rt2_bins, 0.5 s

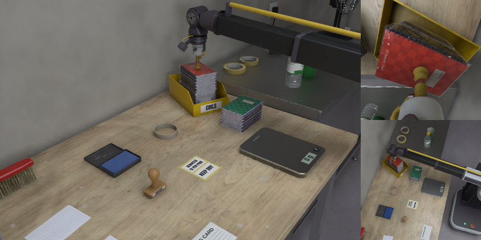R -11 -977 147, 0 0 -100, 26 -97 0, 40. Camera 997 -193 636, -66 -57 -49, -65 76 -2

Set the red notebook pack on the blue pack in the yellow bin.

0 129 141 172 76 132 128 0
